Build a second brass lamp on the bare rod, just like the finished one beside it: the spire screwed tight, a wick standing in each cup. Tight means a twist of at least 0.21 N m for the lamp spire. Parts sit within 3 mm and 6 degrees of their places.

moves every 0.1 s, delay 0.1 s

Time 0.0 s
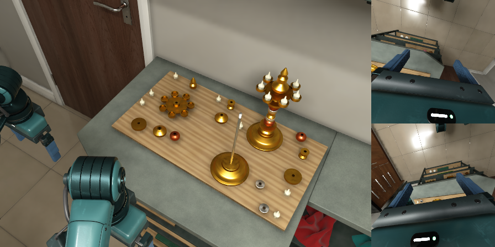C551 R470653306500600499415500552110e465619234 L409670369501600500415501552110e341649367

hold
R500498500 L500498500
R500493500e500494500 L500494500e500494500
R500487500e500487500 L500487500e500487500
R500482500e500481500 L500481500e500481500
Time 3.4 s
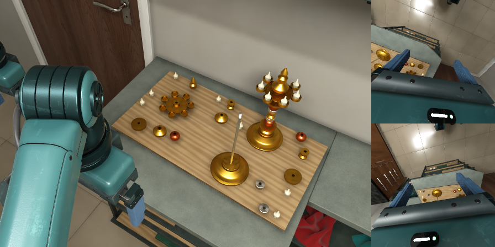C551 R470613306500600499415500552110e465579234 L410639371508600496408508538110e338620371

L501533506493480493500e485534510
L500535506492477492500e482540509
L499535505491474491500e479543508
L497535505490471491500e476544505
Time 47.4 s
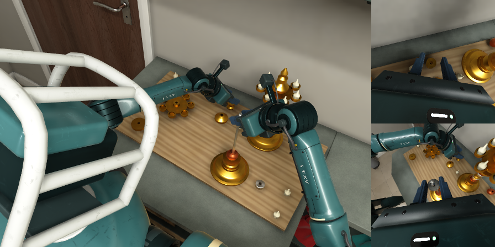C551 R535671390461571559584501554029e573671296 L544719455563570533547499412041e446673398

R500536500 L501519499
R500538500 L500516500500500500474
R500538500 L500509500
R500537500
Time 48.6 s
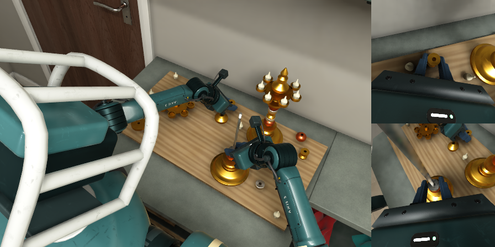C551 R535703390462571559584501554029e568683286 L544725455563570533547499412027e448674396

R500500500500500500511 L500475499
L499462496500502500500
L498456489500504500500
L495456477500508499500
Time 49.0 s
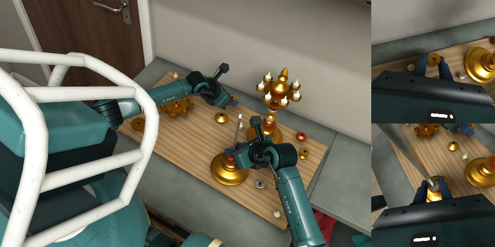C551 R535703390461571559584501554029e568683286 L544714454564570532545499411027e442672400

R501500498 L492460465500512499500
R506495490 L491464459499514500500e476503508
R513491482 L491465458499515500500
R523497475500502500500 L491466457499514500500
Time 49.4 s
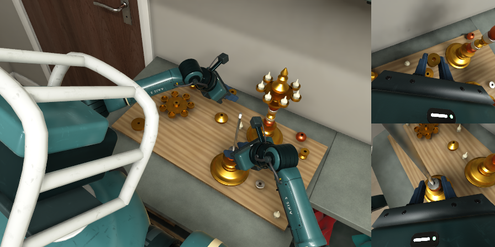C551 R537701387462571559584501554040e570681282 L540697439569570521530499405027e432672405

R531507472500503500500 L490466457500512500500
R535521477500504500500 L490466457500510500500
R534531485500505500505 L490465458499509500500
R527530492500504500500 L490465459499507500500
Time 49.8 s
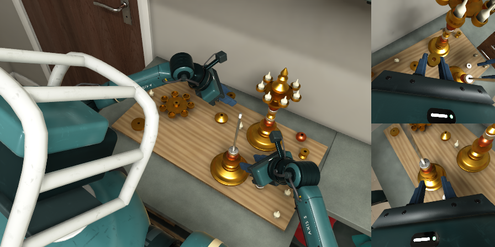C551 R550706376465571561587501550040e571679268 L536682421571570510514500401027e427670407

R519521495500503500497 L490465459500506500500
R510511497 L490466459
L491465459499503500500
L491466460
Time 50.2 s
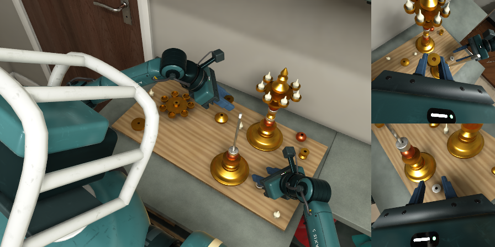C551 R557714374467571562588501547042e571679266 L531667404572570505507500400027e427666409

R500500500 L491468463
L493476472500501501500
L496484481
L498491490
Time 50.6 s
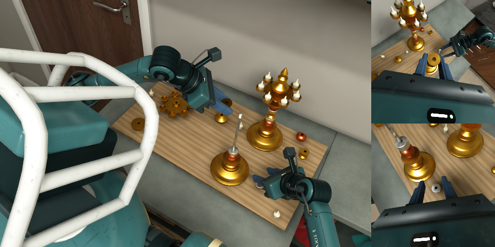C551 R557714374467571562588501547042e571679266 L528656390571570504505500400027e431660410

L499496495
hold
L500499499
hold
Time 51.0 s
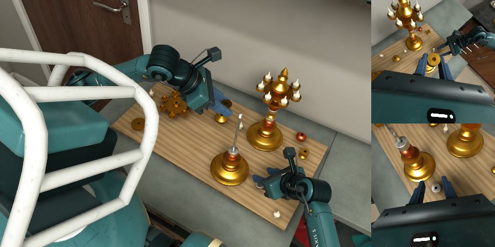C551 R557714374467571562588501547042e571679266 L527654388571570503505499400027e432660410

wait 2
L510500500
L521501501
L525502501
L521503501
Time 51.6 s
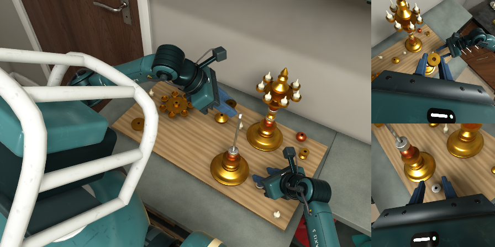C551 R557714374467571562588501547042e571679266 L533654388571570503505499400027e437658408

L512503501
L504504501
L500504500
L499504500
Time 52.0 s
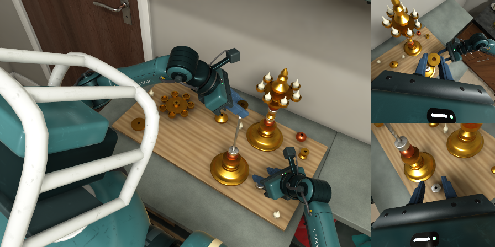C551 R557714374467571562588501547042e571679266 L537656389571570503505499400027e439659407

L499505500
L500506500
L500504500
hold
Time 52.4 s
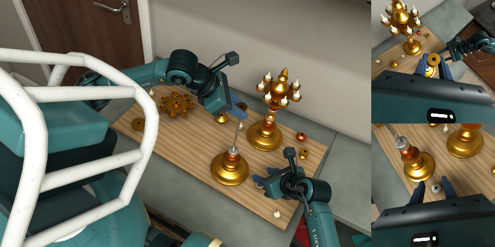C551 R557714374467571562588501547042e571679266 L537658388571570503505499400027e438660407

hold
L500500500500500499500
L499501500500500497500
L498502500500500496500
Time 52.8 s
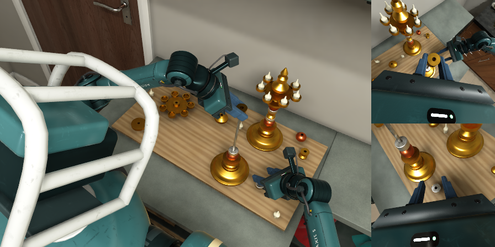C551 R557714374467571562588501547042e571679266 L537658388572569503505499400027e437661407

L498504500500500496500
L498505500500500497500
L498505499
L499506500
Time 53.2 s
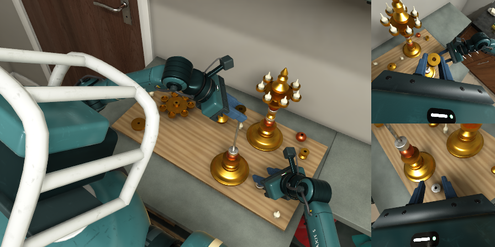C551 R557714374467571562588501547042e571679266 L537660389576565503505499400027e435664407

L500506500500500503500
L500505500500500505500
hold
hold
